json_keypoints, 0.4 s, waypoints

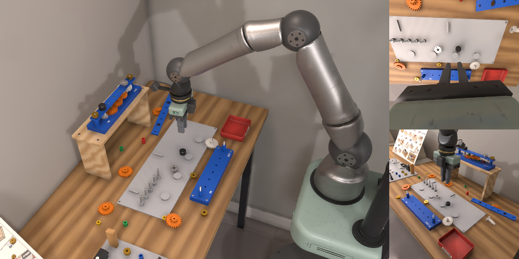R 555 30 148, 0 0 -100, 12 -99 0, 16. Camera 122 903 1025, 30 -67 -67, -92 -39 -2
{"arm": {"points": [555.5, 29.8, 267.5, 552.7, 47.4, 147.5, 557.2, 11.8, 147.5]}}

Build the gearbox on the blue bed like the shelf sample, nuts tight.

{"arm": {"points": [592.0, 150.3, 191.1, 589.0, 167.8, 71.1, 595.3, 132.4, 71.1]}}
